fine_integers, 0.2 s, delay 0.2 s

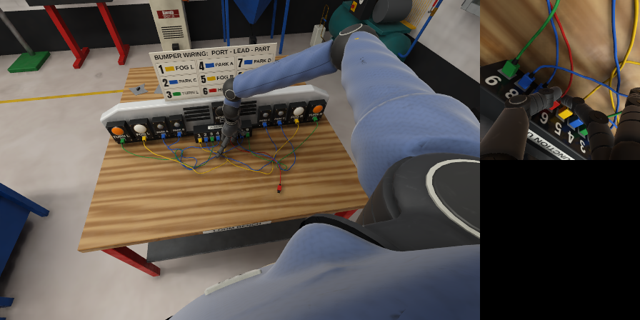R 817 -402 899, 20 -8 -98, -30 94 -14, 54, tips 0 -8 175, 15 125 157, -15 12 179. Base. Head -30 53. Camera 119 -46 1752, 52 -30 -80, -51 -86 0
81678,-40245,89865,-4754,29142,-1643,5432,0,-831,17505,1517,12481,15691,-1517,1220,17875,0,0,0,-5320,9177

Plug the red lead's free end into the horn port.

81134,-39789,90046,-4720,29040,-1617,7042,0,-2886,18198,1517,12621,15553,-1517,520,17540,2,0,0,-5314,9175
